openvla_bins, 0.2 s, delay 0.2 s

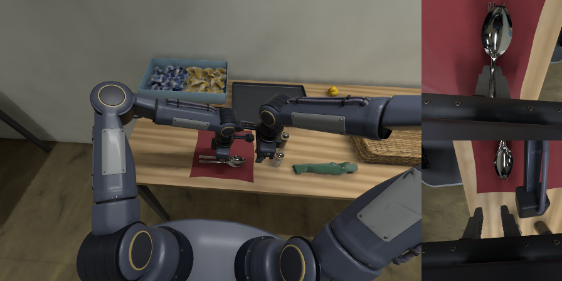R 168 52 657, 0 57 82, 9 -82 57, 28. L 48 70 763, 0 57 82, -13 81 -57, 6. Base. Head 5 55. Camera 711, 0 -57 -82

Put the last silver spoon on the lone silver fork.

128 128 128 128 128 128 66 129 128 128 128 128 128 0 128 128 128 128 128
